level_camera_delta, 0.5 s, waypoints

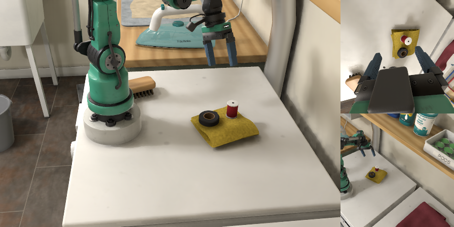R 138 435 863, 22 92 -32, 52 -39 -76, 76. Camera 1428, 1 57 82, 100 -1 0

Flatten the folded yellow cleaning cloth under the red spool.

done
